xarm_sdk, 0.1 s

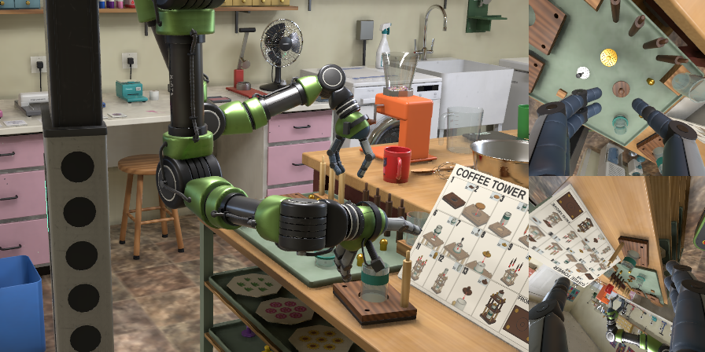R 379 -442 226, 57 54 -62, -81 22 -55, 126, tips 0 -75 146, 12 74 147, -12 74 147. L 583 165 199, 0 0 -100, 66 -75 0, 41, tips 0 29 146, 12 -28 147, -12 -28 146. Base. Camera -198 -1606 725, 28 92 -27, 96 -29 2
right.set_servo_cartesian([378.7, -441.7, 225.9, -138.7, 33.8, -79.1])
right.set_gripper_position(850)
right.move_thumb(0.0, -74.9, 145.6)
right.move_index(11.5, 73.6, 146.7)
right.move_middle(-11.5, 73.6, 146.7)
left.set_servo_cartesian([583.2, 164.7, 198.6, 180.0, 0.2, 41.6])
left.set_gripper_position(274)
left.move_thumb(0.0, 29.5, 145.6)
left.move_index(11.5, -28.5, 146.6)
left.move_middle(-11.5, -28.2, 146.3)
base.move(0.0, 0.0, 0.0)

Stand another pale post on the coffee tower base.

right.set_servo_cartesian([378.9, -441.8, 225.7, -138.7, 33.8, -79.1])
left.set_servo_cartesian([599.4, 226.9, 196.9, 180.0, 0.2, 46.6])
left.set_gripper_position(276)
left.move_thumb(0.0, 29.4, 145.6)
left.move_index(11.5, -28.7, 146.6)
left.move_middle(-11.5, -28.3, 146.2)
